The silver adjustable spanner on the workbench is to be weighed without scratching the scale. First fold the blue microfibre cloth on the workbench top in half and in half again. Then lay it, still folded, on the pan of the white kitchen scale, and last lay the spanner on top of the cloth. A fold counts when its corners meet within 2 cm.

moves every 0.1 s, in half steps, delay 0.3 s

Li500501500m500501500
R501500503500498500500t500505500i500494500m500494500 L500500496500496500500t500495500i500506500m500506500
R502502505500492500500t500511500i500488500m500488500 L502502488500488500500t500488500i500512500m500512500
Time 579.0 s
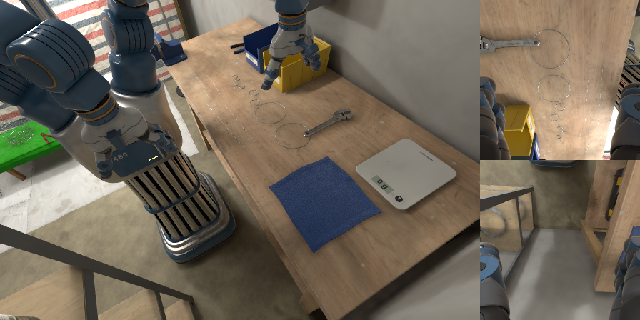C553 R433585323500600500588500547114t500428616i515570617m485570617e365501344 L520589384500600500412500453114t500572616i515429617m485429617e457500414

R503502506500486500500t500511500 L504502480500480500500t500488500i500512500m500512500
R504504509500484500500t500510499i500490499m500490499 L505504473500474500500t500489499i500511499m500511499
R505504512500482500500t500510499i500490499m500490499 L506504467500470500500t500490499i500511499m500511499
R505506512500478500500t500511500i500489500m500489500 L505504464500468500500t500489500i500511500m500511500
R505506512500478500500t500511500i500488500m500488500 L505504464500466500500t500497500i500501500m500501500
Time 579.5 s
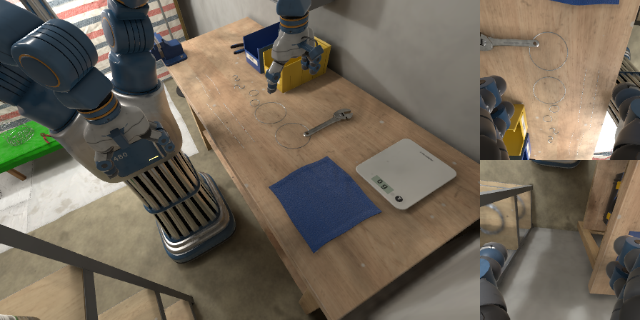C553 R434586324500600500584500555096t500439616i515558618m485558618e366502344 L521590380500600500419500441095t500560616i515442618m485442618e458501411

R504506514500478500500t500512500i500488500m500488500 L505506464500466500500t500493500i500505500m500505500
R506506514500478500500t500511500i500488500m500488500 L508506463501466498500t500498500i500503500m500503500
R506506514500478500500t500512500i500489500m500489500 L508504463501466498500t500495500i500505500m500505500
R505506512500478500500t500503500i500497500m500497500 L506504463500468500500t500495500i500504500m500504500
R505504512500478500500t500510498i500492499m500492499 L505506464500468500500t500487498i500510499m500510499
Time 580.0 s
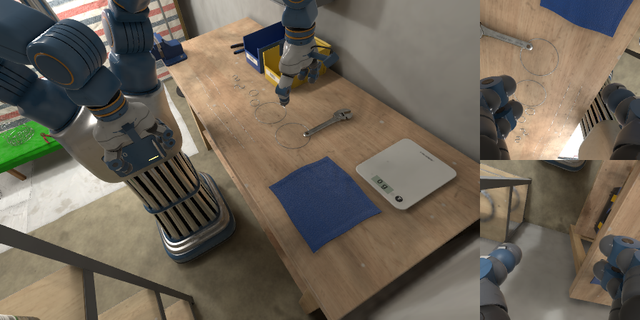C553 R436588328500600500571500571066t500454616i515543617m485543617e367503344 L523591370500600500442500419077t500550616i515451617m485451617e460505402

R505504512500478500500t500503500i500497500m500497500 L507506465500466500500t500498500i500502500m500502500
R506506514500478500500t500508498i500494499m500494499 L505504464500466500500t500501500
R506506514500478500500t500500501i500499500m500499500 L505504464500466500500i500497500m500497500
R505504512500478500500t500499500 L508506463500466500500i500498500m500498500
R505504512500480500500 L508506463500468500500
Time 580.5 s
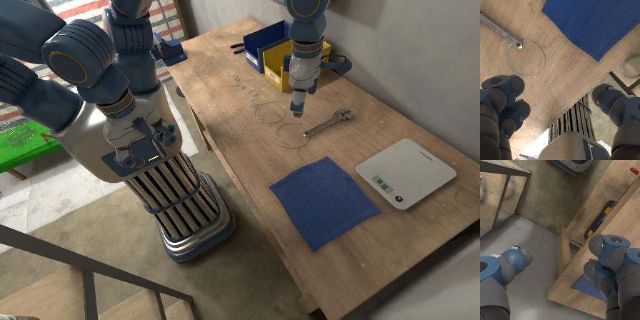C553 R437589331500600500554500584049t500464616i515535617m485535617e368504343 L525593360500600501470501405065t500544616i515457617m485457617e461510394

R506506514500480500500i500501500m500501500 L506504463500468500500
R506506514500478500500 L505504464500466500500
R507506513501478498500 L507506465501466498500
R507504513501478498500 L507506465501466498500
R505504512500478500500 L505504464500466500500
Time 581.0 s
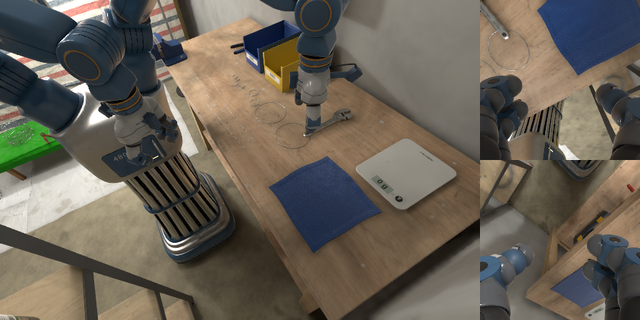C553 R439591334500600500536500593049t500463616i515535617m485535617e369505343 L527594350499600501502501400069t500546616i515455617m485455617e462517386

R504506514500478500500 L505504464500468500500
R504506514500478500500 L506504467500468500500
R503504511500482500500 L507504470500470500500
R503504508500486500500 L506504476500476500500
R503502506500490500500 L501502485500486500500
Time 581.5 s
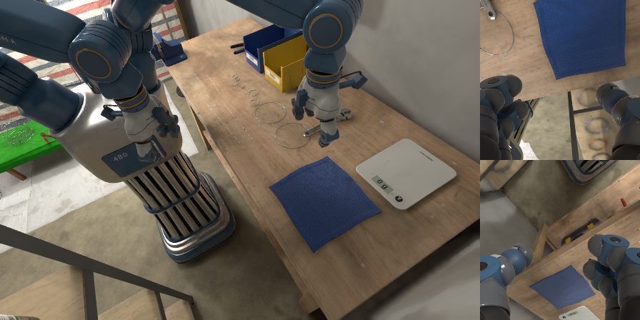C553 R441593338500600500516500599050t500463616i515535617m485535617e370506342 L528595340499600502533502406069t500547616i515455617m485455617e464526378

L500500496
hold
hold
hold
hold
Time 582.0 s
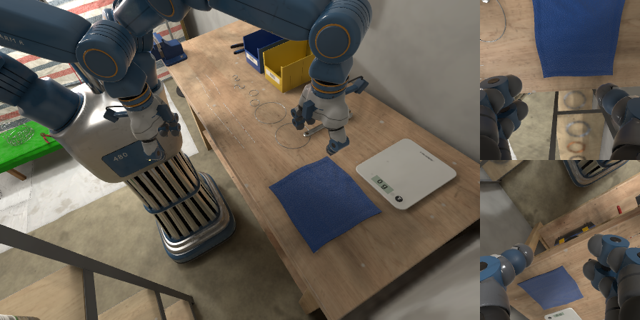C553 R441593339500600500508500600050t500463616i515535617m485535617e371507342 L529596337499600502544502410069t500547616i515455617m485455617e465530376

L500500500
R499506502e501506503 L500506500e499506502
R499520502e501518503 L500518500e499518502
R500532500e499532502 L499532502e499530502
R500542500e500540500 L499542502e498538499
R498550499e501544498 L500550500e498542499
R497546501e501542498 L500546500e500540500
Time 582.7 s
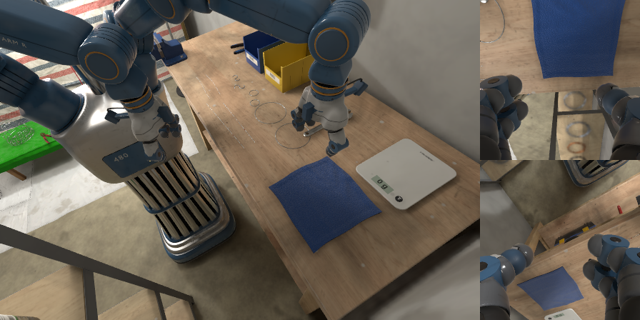C553 R441596339500600500508500600050t500463616i515535617m485535617e371510342 L529599336499600502544502410069t500547616i515455617m485455617e465534376

R499540502e500540500 L500540500e500538500
R499536502e499538502 L499534502e499536502
R500538500e499540502 L499536502e499538502
R500538500e500540500 L500540500e498540499
R500536500e500538500 L500538500e498538499
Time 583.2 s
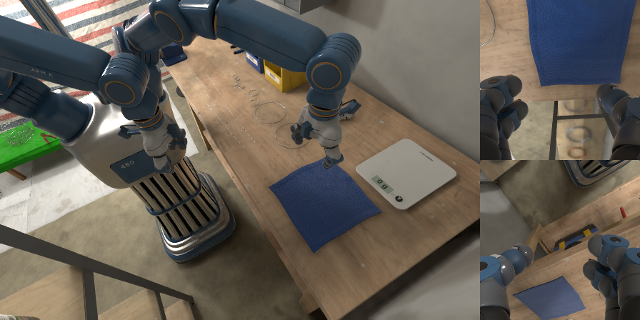C553 R441609339500600500508500600050t500463616i515535617m485535617e372522342 L529612336499600502544502410069t500547616i515455617m485455617e465545376

R499538502e500538500 L500536500e500536500
R499536502e500538500 L499534502e499536502
R499538502e500540500 L499538502e500538500
R500538500e500540500 L500538500e500538500
R500538500e500538500 L500538500e500538500
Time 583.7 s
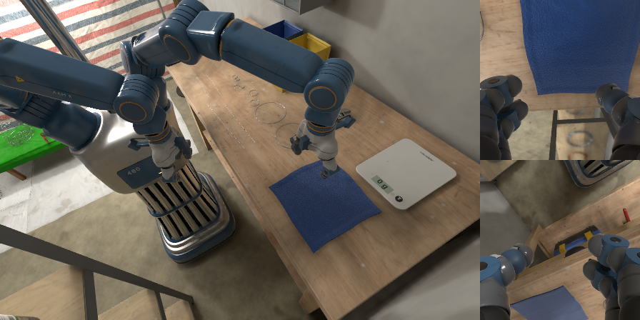C553 R441619339500600500508500600050t500463616i515535617m485535617e372532342 L529622336499600502544502410069t500547616i515455617m485455617e465556376

R500536500e500538500 L500536500e500536500
R499536502e499538502 L499536502e498536499
R499530502e496536503 L499530502e497536501
R499520502e495530502 L500520500e499530502
hold
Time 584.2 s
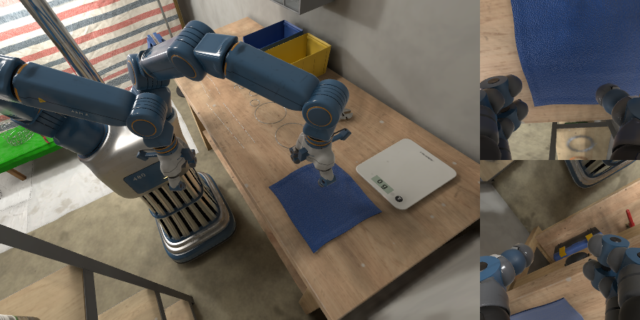C553 R441630339500600500508500600050t500463616i515535617m485535617e372543342 L529632336499600502544502410069t500547616i515455617m485455617e465566376

hold
R500498500
hold
hold
L499520502
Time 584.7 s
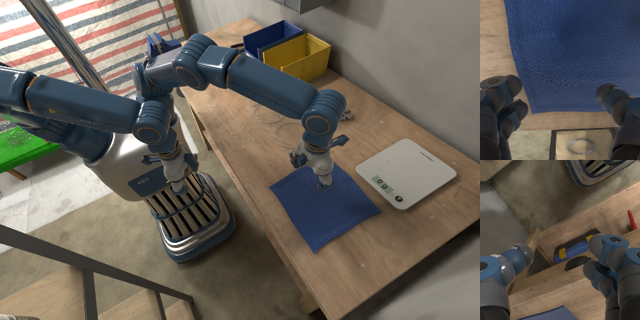C553 R441633339500600500508500600050t500463616i515535617m485535617e371546342 L529636336499600502544502410069t500547616i515455617m485455617e465570376

L499540502
L500552500498498499500
L498556499
L497548501
L499534502
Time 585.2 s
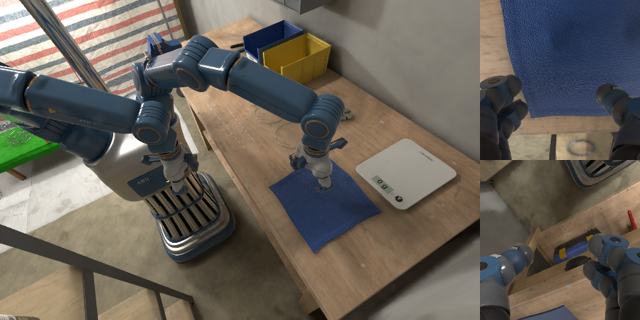C553 R441633339500600500508500600050t500463616i515535617m485535617e371546342 L529642337499600502544502410069t500547616i515455617m485455617e465572376

L500518500
hold
hold
hold
hold
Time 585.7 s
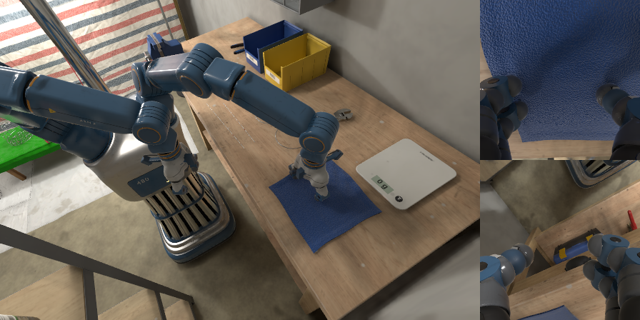C553 R441633339500600500508500600050t500463616i515535617m485535617e371546342 L529651336499600501545501411069t500547616i515455617m485455617e466575374

L499500502
L499506502
L500512500
L500510500
L500506500
L499504502
hold
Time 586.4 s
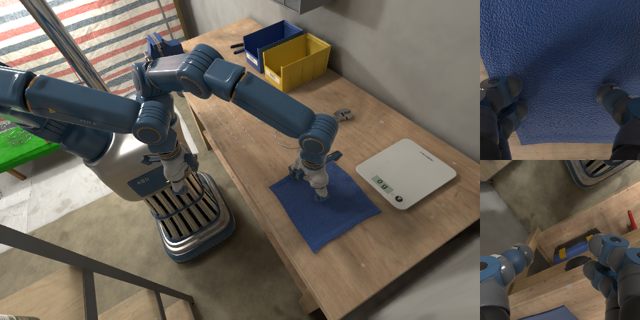C553 R441633339500600500508500600050t500463616i515535617m485535617e371546342 L529653336500600501545501410069t500547616i515455617m485455617e466575374

hold
Lt500501500
L499504502
hold
L500506500i500499500m500499500
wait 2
L498506504i500499501m500499501
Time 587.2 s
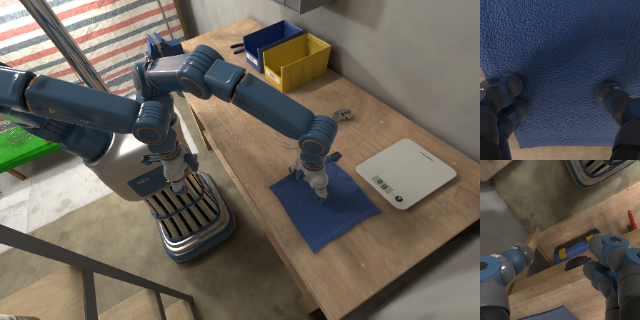C553 R441633339500600500508500600050t500463616i515535617m485535617e371546342 L529653336500600501545501410069t500547616i515455617m485455617e466576374

L493506510500504500500
L485506519502508501500
L477506526502510501500
L474506532500512500500i500498500
L472506535500514500500m500498500
L471506539500514500500i500497500
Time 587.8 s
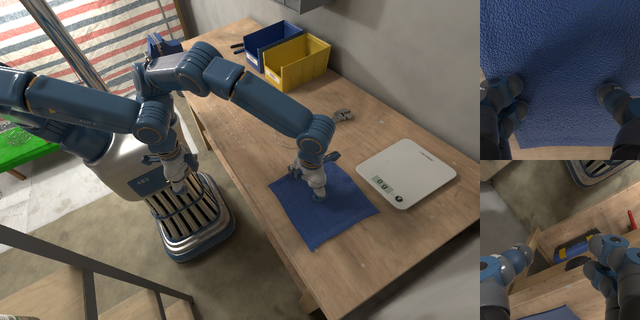C553 R441633339500600500508500600050t500463616i515535617m485535617e371546342 L527653339500600501541501409070t500548616i515455618m485455618e465571375

L467506541500516500500t500499500m500497500
L464506542502516501500
L463506544502516501500
L463504544499518502500t500499501
L465504545499518502500m499497500
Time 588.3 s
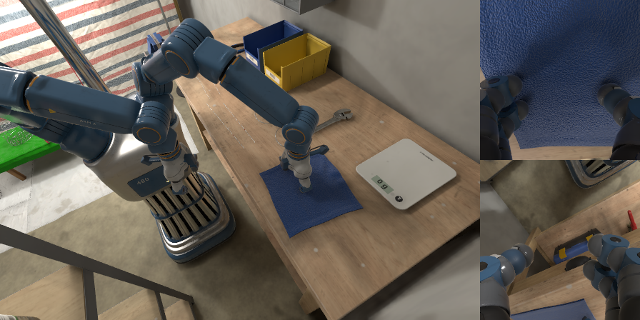C553 R441633339500600500508500600050t500463616i515535617m485535617e371546342 L520653348501600501528501404070t500548616i515455617m485456617e461559381

L466504543502516501500
L465504540502516501500t500499500
L469504538500516500500
L471504534502514501500
L474504532502512501500
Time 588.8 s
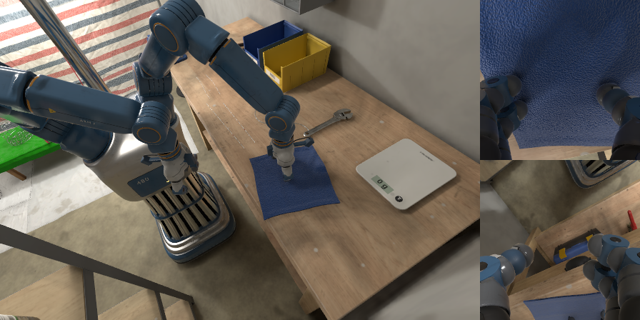C553 R441633339500600500508500600050t500463616i515535617m485535617e371546342 L511653359500600501513501401070t500547616i515454617m485454617e457550388

R500500500 L476504528502510501500
L481502524502510501500
L488502514
hold
hold
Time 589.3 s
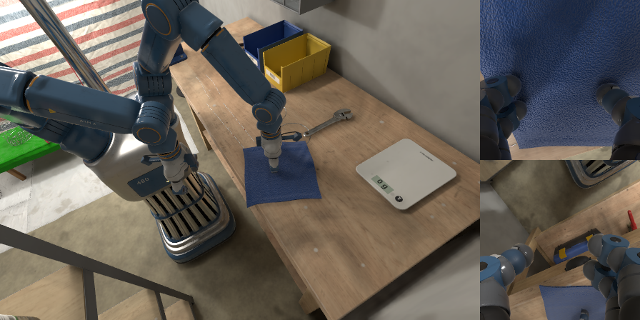C553 R441633339500600500508500600050t500463616i515535617m485535617e371546342 L504653367501600501502501400070t500547616i515454618m485454617e455545393

L499484502t500497500i500502500m500502500
R505500503 L504464500t500495500i500508500m500508500
R527504512500498500500 L524458488i500511500m500511500
R552510521500494500500 L547464475t500495500i500505500m500505500
R570514526500494500500 L563476466t500495500i500505500m500505500
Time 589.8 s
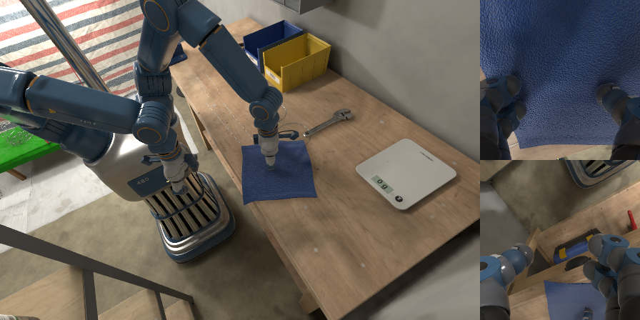C553 R441633339500600500508500600050t500463616i515535617m485535617e371547342 L503651368500600501500501400069t500545616i515454618m485454617e453543395

R576514527503494499500 L567484463t500499500i500501500m500501500
R575514528503494499500 L562488465t500492498i500508498m500507498
R575514528500494500500 L555488468502500501500t500497500i500503500m500502500
R577514529500494500500 L544490476t500494499i500505499m500505499
R575514528 L531494485t500500501i500499501m500500501
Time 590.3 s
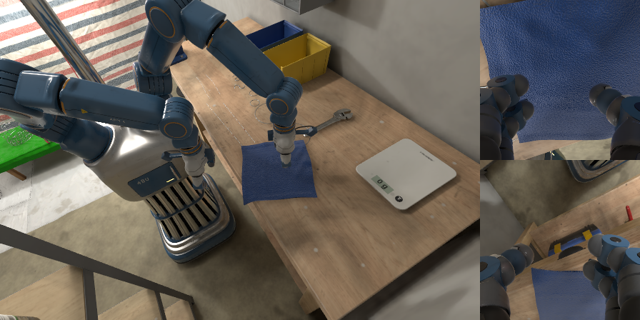C553 R458636345500600502503498600050t500463616i515535617m485535617e386557346 L517643360500600502500502400055t500540616i515462618m485462618e459550389

R572512527 L515496492t500501500i500499500
R568510525
R555510520 L500500500
R537508515
R519502508499500497500
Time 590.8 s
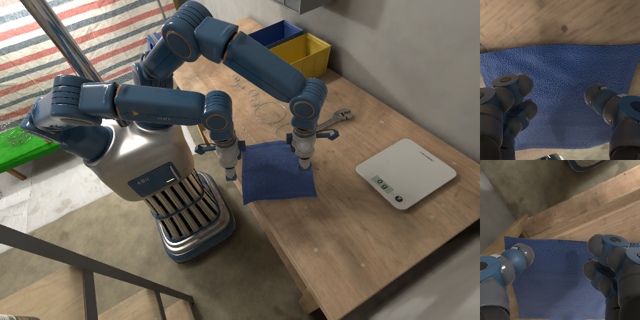C553 R478640352499600502500498600050t500463616i515535617m485535617e404576357 L526641355499600503500503400049t500536616i515465617m485465617e463557386

hold
hold
hold
R503514499501500498500 L502514501
R504528500502500496500 L503528499
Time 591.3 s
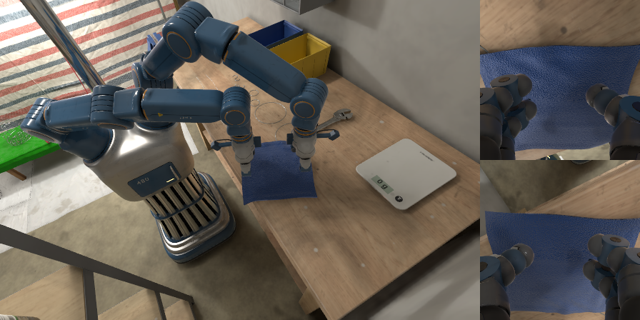C553 R485641355500600502500498600050t500463616i515535617m485535617e408583361 L526642355500600503500503400050t500537616i515465617m485464618e463557386

R504538502 L503536499498502499500
R504540502501500498500 L503536499
R501534503 L501532503500500500500
R500522500 L501524503
R498512499 L500512500
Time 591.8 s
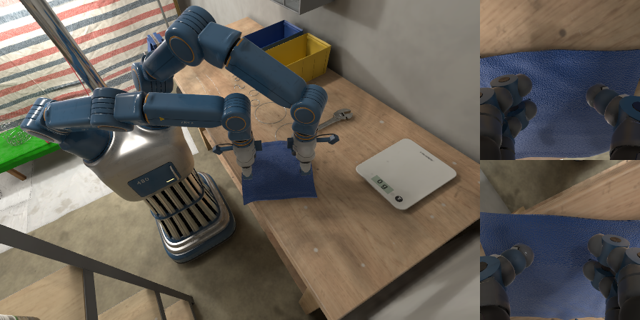C553 R486648355501600503500497600050t500463616i515535617m485535617e408586360 L527648355500600502499502400050t500537616i515465617m485464618e465560385

hold
hold
hold
R500500500
R500506500 L499506502
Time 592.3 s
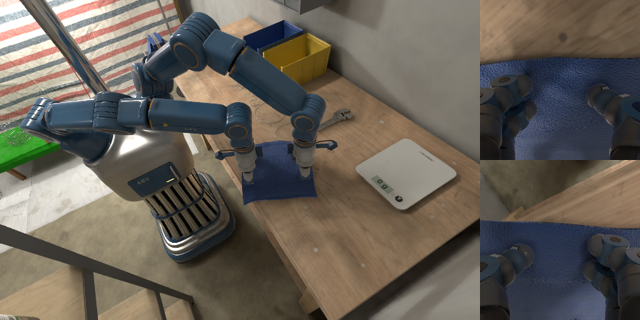C553 R486652355502600503500497600050t500463616i515535617m485535617e408587360 L527652355500600502500502400050t500537616i515465617m485464618e466562384

R499512502 L499512502
R500514500 L500514500
R500514500 L500512500
R499514502
Rt500500501 Lt500501501
hold
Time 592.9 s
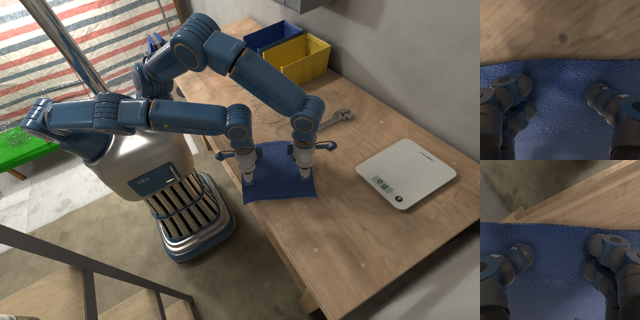C553 R486653355502600502500498600050t500463615i515535617m485535617e408588360 L527653355500600502500502400050t500537615i515464617m485464618e466562384

hold
R500512500t500504500i500496500m500496500 L499510502t500496501i500504501m500506500
L499508502i500504500
Rt500504500m500496500 Lt500495500i500505500
Rt500499500i500496500m500496500 Lt500495500i500505500m500506500
R500510504i500496500m500496500 L501510503t500494500i500505500m500506500
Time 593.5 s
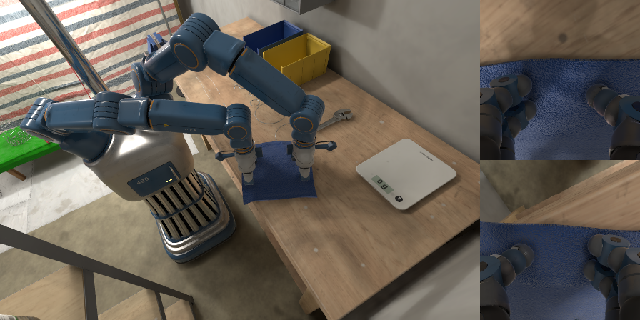C553 R486653355503600502500498600048t500464616i515534617m485534617e408587360 L527653355500600501500501400048t500536616i515465617m485466618e466562384

R500510504504500500500i500496500m500496500 Li500505500m500506500
Ri500496500m500496500 L501508503504500500500t500495500i500505500m500506500
Ri500496500m500496500 Lt500494500i500505500m500506500
Ri500496500m500496500 Li500505500m500506500
R502510501504500500500t500499501i500496500m500495500 L500510504504500502500t500495500i500505500m500506499
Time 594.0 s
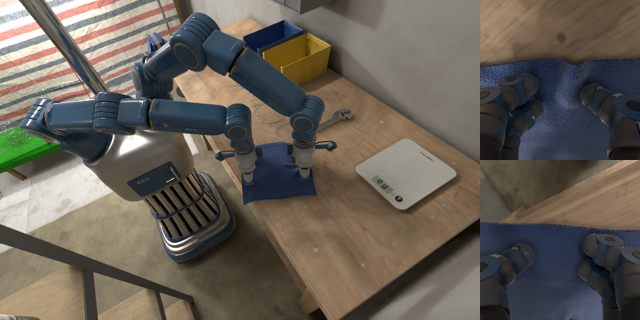C553 R486653355503600502500498600043t500463615i515529617m485529617e408587359 L527653355500600501499501400036t500531616i515471617m485473618e466562384

Ri500496500 L498510504t500495500i500505500m500507499
R502512501i500496500m500495500 Lt500495500i500505500m500506499
Ri500496500m500495500 Lt500495500i500505500m500506500
R503512504i500496500m500495500 L498508504t500495500i500506500m500505500
R504512502503498499500i500496500m500495500 Lt500495500i500506500m500506501
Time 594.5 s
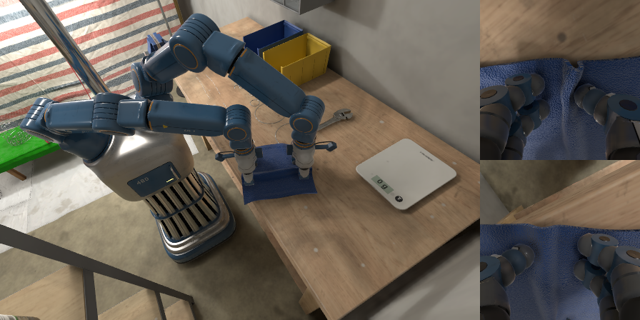C553 R486653354503600503501497600038t500464615i515525617m485524617e408587359 L526653355500600502499502400023t500524616i515478618m485480618e466562384

R504512502i500496501m500495500 L499510502t500496500i500506499m500507502
R504512502505498498500i500496501m500495500 Lt500496500i500507502m500507501
R504510502i500495500m500494500 L498510499t500496500i500507502m500507500
Ri500494500m500493502 Lt500496500i500507501m500503500
R502512501502500501500i500493500m500493502 L498510499t500496500i500506499m500499500
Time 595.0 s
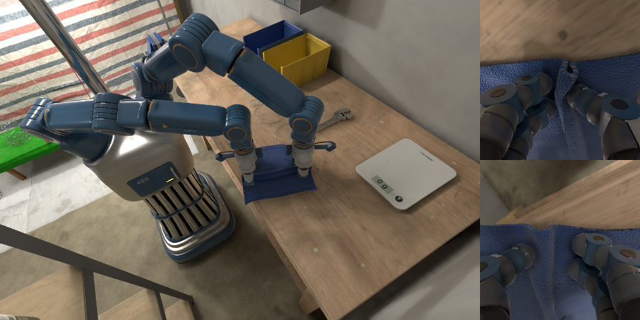C553 R486653355504600503500497600033t500464615i515520618m485518618e408587359 L526653355500600503499503400009t500518616i515485618m485488619e465562384

Ri500493502m500492500 Lt500495500i500502500
R502512501i500493502m500493499 Lt500495500i499500500
Ri500493500 Lm499499500
Ri500498500m500496499 Lt500495497i499505498m499505499
Ri500501500 Lt500490493i499511495m499511496
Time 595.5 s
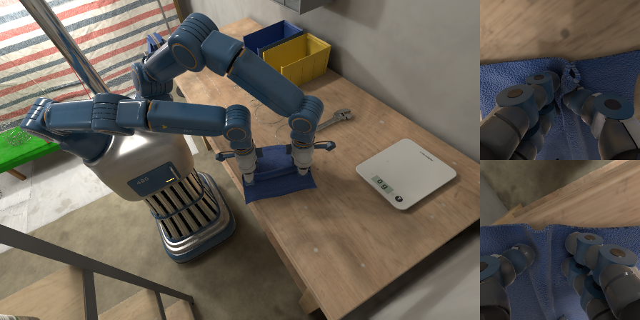C553 R486653355505600504500496600026t500463616i516513619m485510620e408587359 L526653355500600503499503400000t500513616i516491620m486490620e465562383

Lt500487490i499515493m499515493
Rm500498499
Rt500504499i500498499m500499500
Rt500509498i500493497m500495498
Rt500514496i500489494m500491495
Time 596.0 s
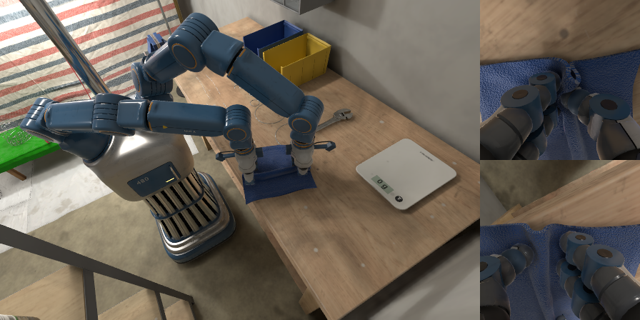C553 R486653355504600505500495600022t500463616i516509619m485506619e408588359 L526653355500600503499503400000t500512616i516492619m485493619e465562383

Rt500515495i500487493m500489493
Rm500491494
Rt500508498
R502496501t500505499i500495498m500495497 L500502500
R502484501 L500488500
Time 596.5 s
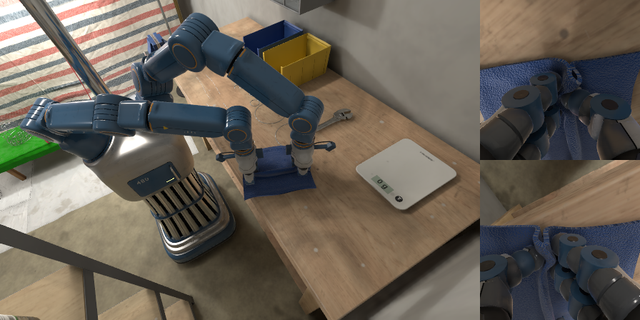C553 R486654355504600505500495600000t500476612i516499614m485498615e408588359 L526653355500600503499503400000t500512616i516493619m485493619e465562383

R502472501t500507498i500493496m500492495 L500474500
R499462502 L500464500
R499462502 L497462501
R500464500t500507497 L500464500
R500474500 L500474500
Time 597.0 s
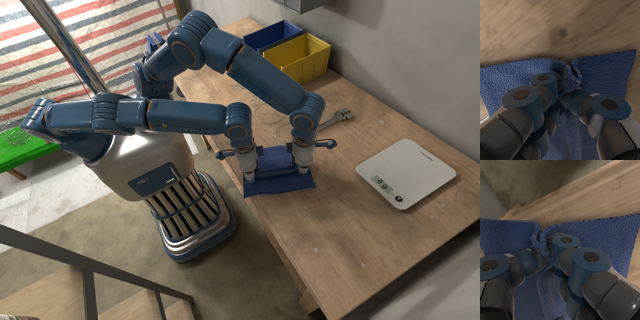C553 R487649355504600505500495600000t500477613i516498614m485499615e408586359 L526649355500600503499503400000t500512616i516493619m484493619e464560384

Rt500507497
hold
hold
R498478499 L500478500
R498454499498498499500 L500454500498498499500
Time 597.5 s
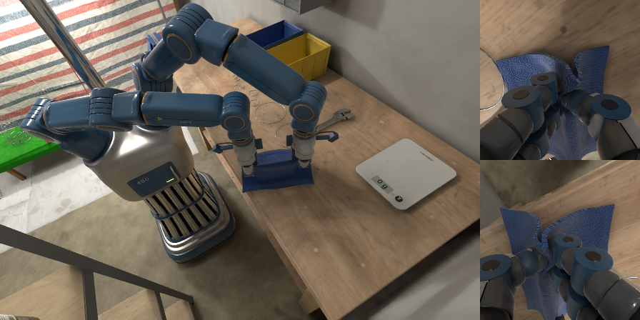C553 R487643355504600505500495600000t500477613i516498614m485499615e407584360 L526643355500600503499503400000t500512616i516493619m484493619e463557385

R502444496492494498500i499493495 L502444505492494498500
R509448491483488498500 L505448507483488498500
R514462487474484498500 L509460509475482496500
R515474485471482496500 L511474510471480494500
R514480482469482495500 L508482511471480494500
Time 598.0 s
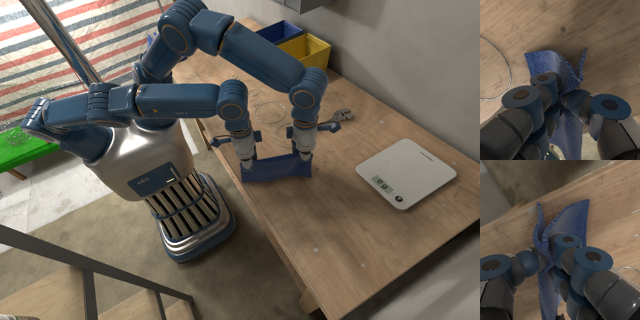C553 R487633353505600499495501600000t500477613i516498614m484499615e408582363 L526633355501600497504497400000t500512616i516493619m484493619e461552390

R514484482469480495500t500508497 L509486509471480494500
R514488482470480498500 L511488508471480494500
R515488481471482496500 L510488507470480493500
R516490479469482495500 L511490506470482493500
R516490479467484494500 L511490501470484493500i499511494
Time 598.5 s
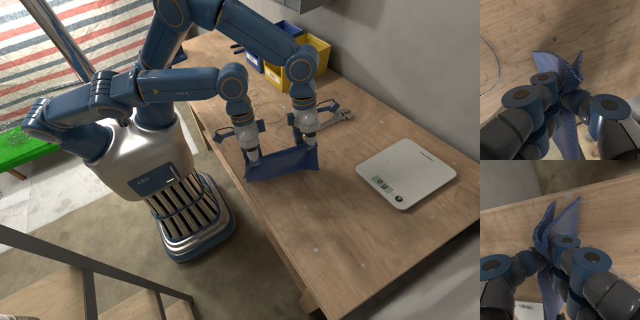C553 R491628349511595472478529593000t500477613i515498614m484498615e408578369 L529628358509595472522470407000t500512616i516493619m484493619e459544402

R516496474468486492500 L513496493468486492500
R517500468466490491500 L515500485467488489500
R517506464465494489500 L516506474465492489500t500484490i499511493m500512493
R518514462466496487500 L517512468466496487500
R515520467468498488500 L516522470468498488500i499511493
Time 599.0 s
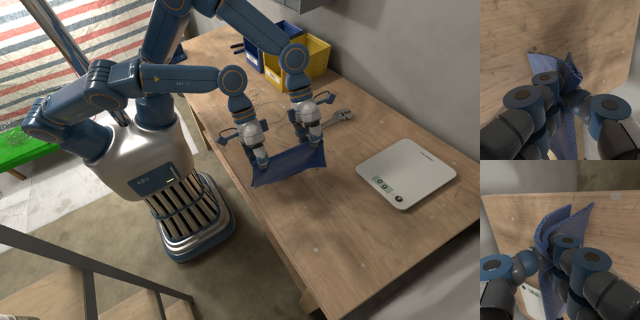C553 R496626342522582447469557576000t500477614i515498614m484498614e407574372 L533626357522582447531443424000t500513616i517494618m484494619e460542413

R509528478473500488500 L509528478473500488500
R499536506 L499534506
R485540533498500499500 L486540535496500498500
R478538545504500502500 L478540545504500502500
R478538547505500503500 L478538547505500503500
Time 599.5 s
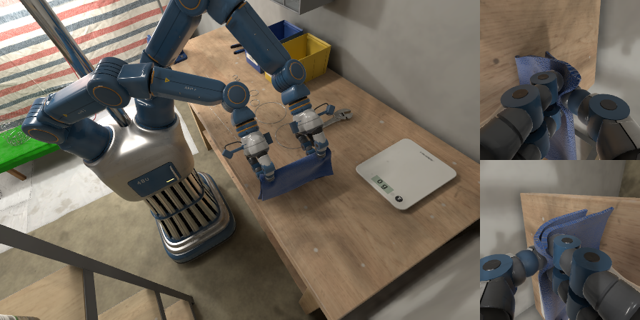C553 R499633336530564430474577559000t500477614i515498614m484498614e408575377 L536633352531565430526424441000t500512616i517494619m484494619e468548420

R480536546507500504500 L481536544507500504500
R482534543509500505500 L482534543507500504500
R483532541510500503500 L481532540507500504500i498512493
R481530540508500502500 L482530538507500504500
R483526536507500504500 L486528535507500504500
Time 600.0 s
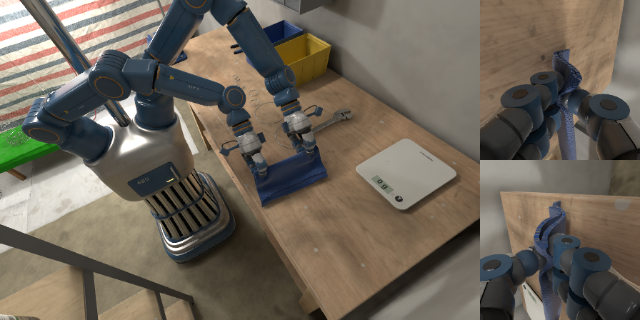C553 R493643348529569433472573563000t500477614i515498614m483498614e408573382 L530643364529569433528427437000t500512616i517494619m484494619e469548424

R487522529507500504500 L487522529507500504500
R492514516 L492512516t500484490
L497504505
hold
Lt500484489i498513492m501513492
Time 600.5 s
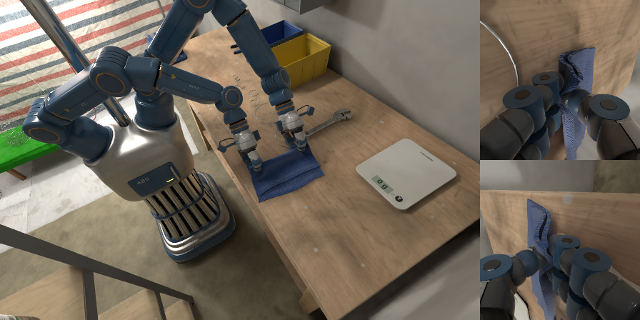C553 R490650356527573438471568567000t500477614i515498614m483498614e407572384 L527650372527573437530432433000t500512617i517494619m484493619e469548426

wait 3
Li498512493
Rt500506498i500501500m501501500 Lt500491493i498506496m501507495
Rt500502500i500515503m501515503 Lt500504498i498493499m501494499
Rt500498502i500522504m501522504 Lt500513500i498484499m501485498
Ri500524502m502524502 Lt500514500i498482498m501484498
Rt500496502i500520501m501520501 Lt500514500i498481498m501483498
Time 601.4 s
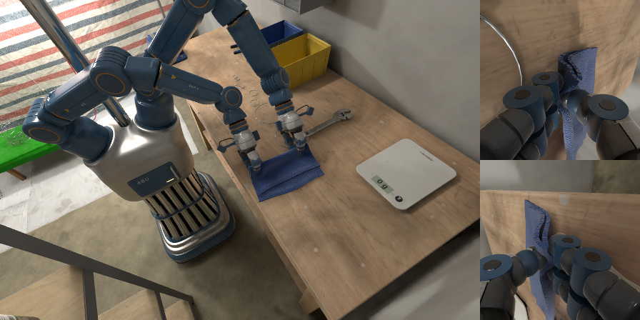C553 R490650356527573438471568567000t500478614i515500615m483500615e407572384 L527650372527573437530432433000t500512616i517493619m484492619e469549426

Rt500498501i500512500m501512500 Lt500507500i500489499m500491500
Ri500506500m500506500 Lt500502500i500495500
Li500499501m500499501
hold
hold
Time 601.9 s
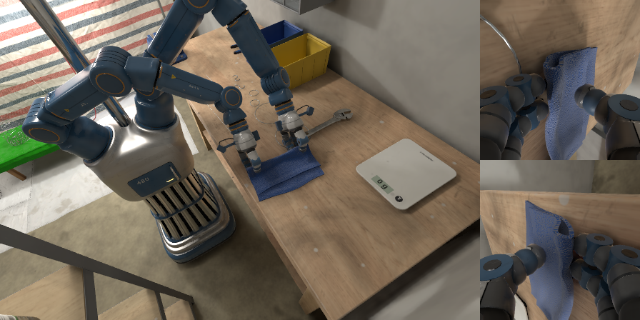C553 R490650356527573438471568567026t500475616i515523617m485523617e407572384 L527650372527573437530432433027t500526616i515476617m485476617e469549426

Li500501500
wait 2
R496492512504500502500t500495500i500505500m500505500 L494492511504500500500t500505500i500495500m500496500
R493486521509500505500 L491486522510502503500
R490482524513500505500m500504500 L489482526513502505500t500504500
R491484522515502506500 L491484522515500506500
R493486517519502508500 L492486516519500508500i500499500
R496488512522500509500 L494488511522500509500
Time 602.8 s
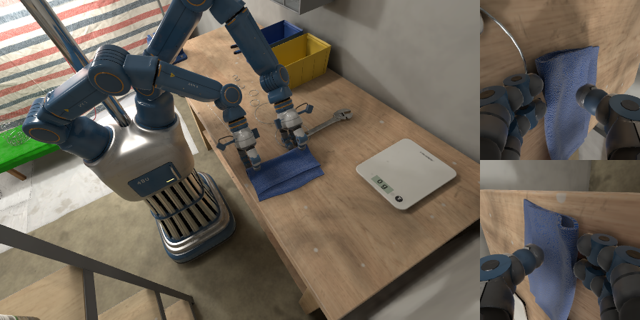C553 R489648359526576441469564570033t500471616i515527617m485527617e406570383 L525648375526576441530435430033t500529616i515473617m485473618e466545426

R496490507522500509500 L497490505522500509500
R496494503520500508500 L498494504520500508500
R499496502517500507500 L500496504516500508500
R501496503511500506500 L499496502512500507500
R499498502505500503500
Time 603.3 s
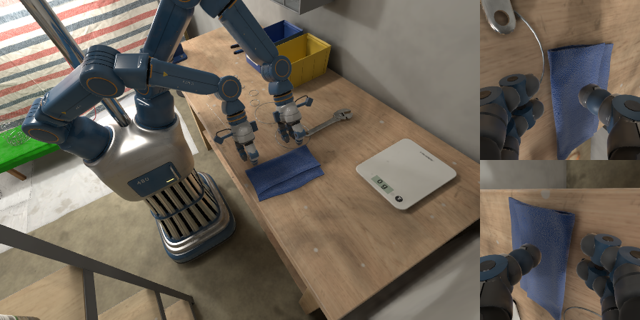C553 R487645362519588456466548581036t500470616i515529617m485528617e405569376 L524645378519588456534452419035t500530616i515472617m485472618e461542419

hold
hold
hold
R506502485 L506502485
R513506471 L512506468
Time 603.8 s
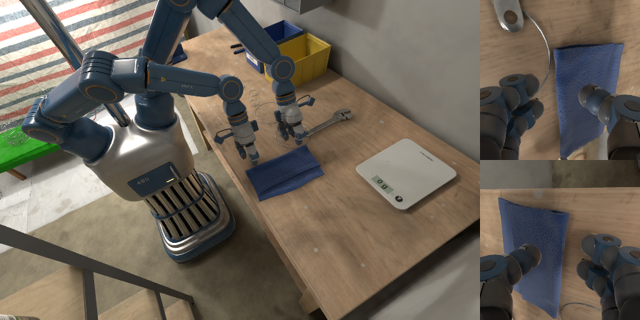C553 R487644363516591462464541584036t500470616i515529617m485528617e405570374 L524644379516591462536459416035t500530616i515472617m485472618e461542416

R518510462 L516508461
R516510465 L515512463
R511512474500500500500 L510514472
R508516481 L508516480
R506514485 L507512483
